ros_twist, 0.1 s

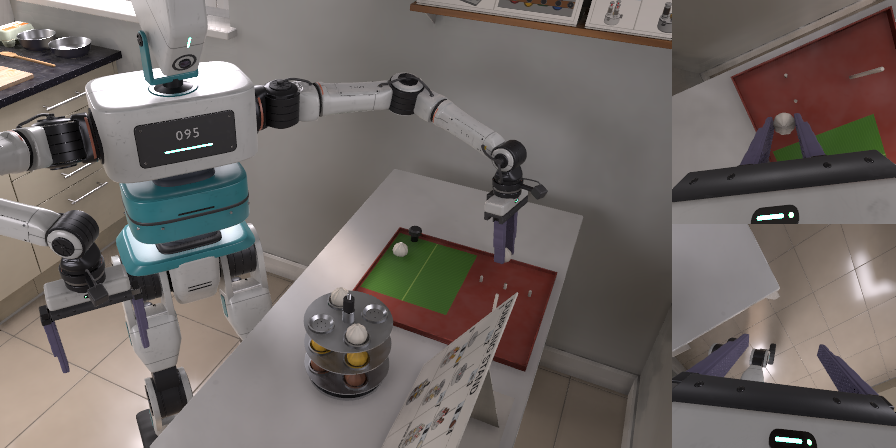R 408 -251 938, 0 0 -100, 1 -100 0, 128. L 401 678 861, 13 5 -99, 40 -92 0, 38. Base. Camera 1292 -235 1758, -74 37 -56, 44 90 2

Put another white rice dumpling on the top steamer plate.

right_twist: {linear: {x: 0.000, y: 0.000, z: 0.000}, angular: {x: 0.00, y: 0.00, z: 0.00}}
right_gripper: {position: 0.128}
left_twist: {linear: {x: 0.010, y: -0.040, z: 0.160}, angular: {x: -0.02, y: 0.03, z: 0.13}}
left_gripper: {position: 0.037}
cmd_vel: {linear: {x: 0.000, y: 0.000}, angular: {z: 0.00}}
